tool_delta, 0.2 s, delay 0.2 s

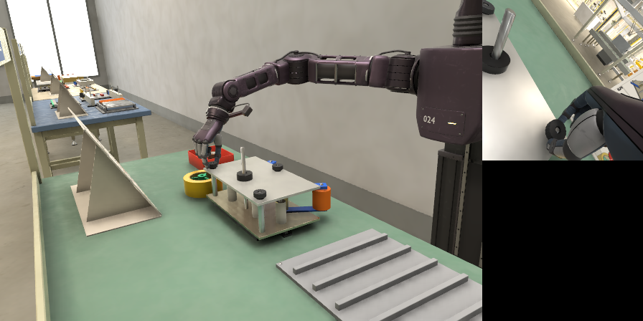R -102 322 1014, 0 100 1, -63 1 -78, 13, tips 13 21 104, 13 57 105, 5 36 62, -8 34 55, -18 33 50. Base. Camera 445, -2 30 95, 100 7 0

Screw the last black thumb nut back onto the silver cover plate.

R500500500500500529487t504533486i505467485m501500496r500500497l501501497 B500500500
